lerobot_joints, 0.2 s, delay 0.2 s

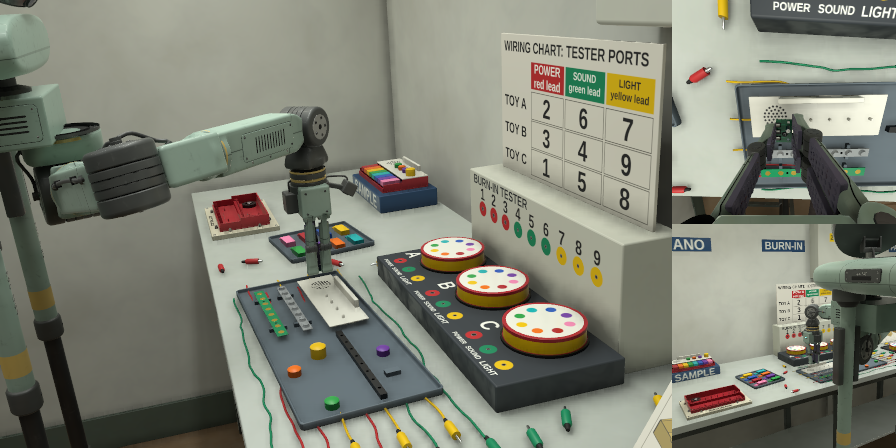R joints 76 102 -85 120 -77 88 42, 628 -104 67, 0 -1 -100, 5 -100 1, 19. Torso joints 618. Base. Camera 420 -1267 522, 20 93 -31, 97 -24 -9
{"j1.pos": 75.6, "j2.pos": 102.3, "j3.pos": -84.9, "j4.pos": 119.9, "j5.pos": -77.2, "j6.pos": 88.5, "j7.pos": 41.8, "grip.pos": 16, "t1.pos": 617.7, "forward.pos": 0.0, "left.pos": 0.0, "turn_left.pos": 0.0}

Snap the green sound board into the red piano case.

{"j1.pos": 61.3, "j2.pos": 104.9, "j3.pos": -85.1, "j4.pos": 124.6, "j5.pos": -74.8, "j6.pos": 85.6, "j7.pos": 60.9, "grip.pos": 9, "t1.pos": 617.7, "forward.pos": 0.0, "left.pos": 0.0, "turn_left.pos": 0.0}
